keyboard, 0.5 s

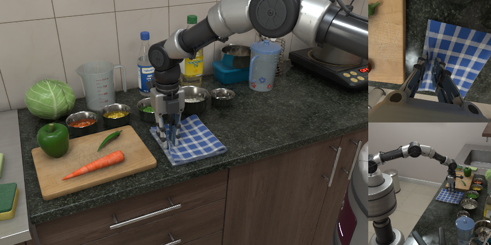R -44 579 870, 0 100 0, 92 0 39, 20. Camera 610, 0 52 86, 100 0 0

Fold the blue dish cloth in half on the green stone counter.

> a8 r18 s6 z16
